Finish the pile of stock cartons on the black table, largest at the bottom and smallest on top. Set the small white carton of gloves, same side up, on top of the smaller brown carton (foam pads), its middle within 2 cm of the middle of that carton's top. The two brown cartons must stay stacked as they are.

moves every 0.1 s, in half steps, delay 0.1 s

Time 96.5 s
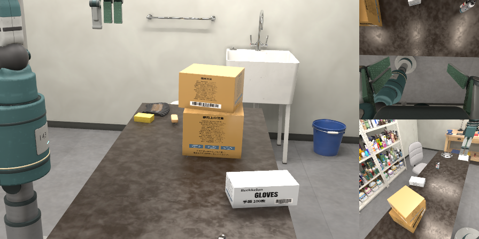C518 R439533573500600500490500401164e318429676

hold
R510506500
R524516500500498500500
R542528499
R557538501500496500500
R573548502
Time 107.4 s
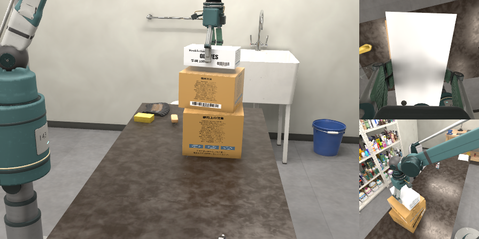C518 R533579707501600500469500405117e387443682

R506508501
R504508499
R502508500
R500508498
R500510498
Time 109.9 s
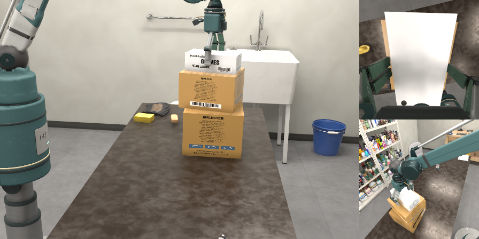C518 R534585707501600500469500405164e390445682

hold
R500498500
R500480500
R500458500
R500436500
R500422500
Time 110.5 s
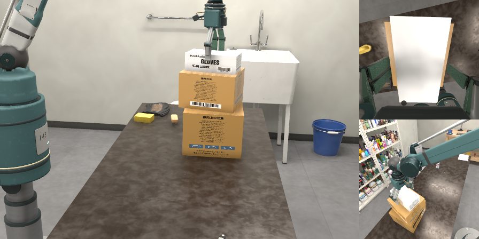C518 R534578707500600500469500405164e389444682

R494416499
R486414498
R473416498
R463422498
R463442496
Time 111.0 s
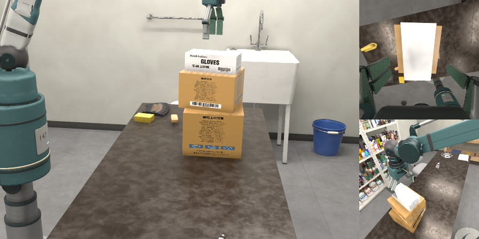C518 R530555707500600500469500405164e378439680

R468464493
R481484495
hold
hold
hold
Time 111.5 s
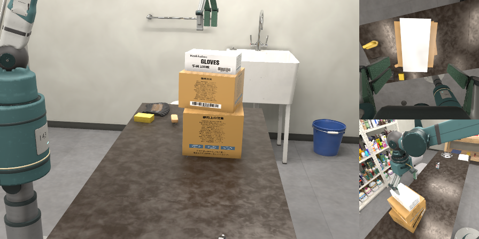C518 R525548706501600500469500405164e369436679

hold
hold
hold
hold
hold
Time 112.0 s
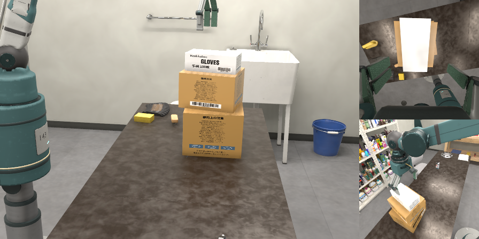C518 R525548706501600500469500405164e370436679

hold
hold
hold
hold
hold
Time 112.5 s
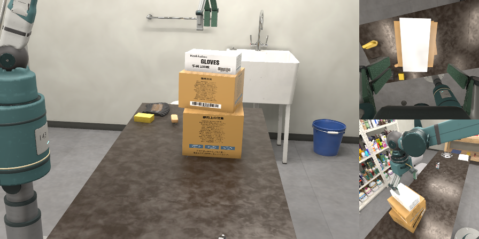C518 R525548706501600500469500405164e370436679

done
